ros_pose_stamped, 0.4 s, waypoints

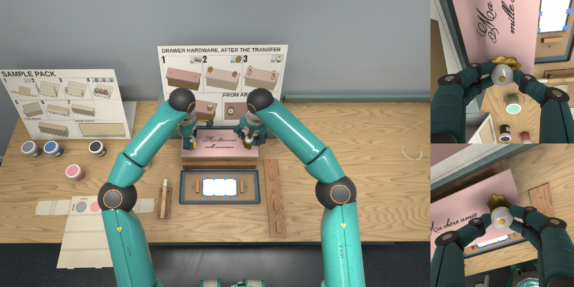R 632 -42 161, 1 0 -100, -32 -95 0, 22, tips 0 -22 145, 12 17 146, -12 16 145. L 633 168 160, 0 0 -100, -99 13 0, 23, tips 0 22 145, 12 -18 146, -12 -18 145. Base. Camera 248 78 956, 42 0 -91, 0 -100 0
right_pose: {position: {x: 0.6316, y: -0.0422, z: 0.1609}, orientation: {x: 0.987, y: -0.163, z: 0.004, w: 0.001}}
right_gripper: {position: 0.0218}
right_thumb: {thumb_x: 0.0000, thumb_y: -0.0220, thumb_z: 0.1451}
right_index: {index_x: 0.0115, index_y: 0.0172, index_z: 0.1457}
right_middle: {middle_x: -0.0115, middle_y: 0.0164, middle_z: 0.1452}
left_pose: {position: {x: 0.6328, y: 0.1682, z: 0.1598}, orientation: {x: 0.658, y: -0.753, z: 0.000, w: 0.000}}
left_gripper: {position: 0.0225}
left_thumb: {thumb_x: 0.0000, thumb_y: 0.0216, thumb_z: 0.1450}
left_index: {index_x: 0.0115, index_y: -0.0179, index_z: 0.1462}
left_middle: {middle_x: -0.0115, middle_y: -0.0180, middle_z: 0.1454}
base: {forward: 0.0000, left: 0.0000, turn_left: 0.000}

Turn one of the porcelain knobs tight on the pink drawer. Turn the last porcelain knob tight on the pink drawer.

right_pose: {position: {x: 0.6296, y: -0.0433, z: 0.1610}, orientation: {x: 0.948, y: -0.318, z: 0.001, w: 0.001}}
right_gripper: {position: 0.0308}
right_thumb: {thumb_x: 0.0000, thumb_y: -0.0268, thumb_z: 0.1444}
right_index: {index_x: 0.0115, index_y: 0.0234, index_z: 0.1458}
right_middle: {middle_x: -0.0115, middle_y: 0.0222, middle_z: 0.1453}
left_pose: {position: {x: 0.6333, y: 0.1677, z: 0.1599}, orientation: {x: 0.532, y: -0.847, z: 0.000, w: 0.000}}
left_gripper: {position: 0.0317}
left_thumb: {thumb_x: 0.0000, thumb_y: 0.0266, thumb_z: 0.1454}
left_index: {index_x: 0.0115, index_y: -0.0235, index_z: 0.1465}
left_middle: {middle_x: -0.0115, middle_y: -0.0234, middle_z: 0.1456}
base: {forward: 0.0002, left: 0.0003, turn_left: 0.000}
